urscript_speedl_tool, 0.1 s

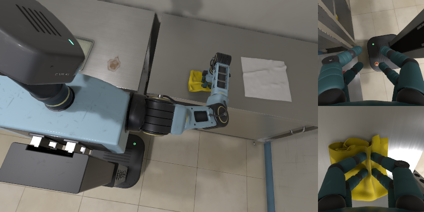R 355 903 478, 0 100 -4, -9 -4 -100, 4, tips 19 -14 129, 19 6 129, -19 7 131, -19 -14 131. L -248 937 322, 55 82 -18, -32 1 -95, 31, tips 19 24 131, 19 -24 131, -19 -24 131, -19 24 131. Camera 1822, 9 93 35, 100 -9 0

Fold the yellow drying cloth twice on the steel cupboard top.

speedl(in_tool([0.001, 0.002, -0.051, 0.09, 0.00, 0.00]), a=5) # right
rq_move(255) # right
set_thumb([0.000, 0.000, 0.000]) # right
set_index([0.000, 0.000, 0.000]) # right
set_middle([0.000, 0.000, 0.000]) # right
set_ring([0.000, 0.000, 0.000]) # right
speedl(in_tool([0.000, 0.000, 0.000, 0.00, 0.00, 0.00]), a=5) # left
rq_move(182) # left
set_thumb([0.000, 0.000, 0.000]) # left
set_index([0.000, 0.000, 0.000]) # left
set_middle([0.000, 0.000, 0.000]) # left
set_ring([0.000, 0.000, 0.000]) # left
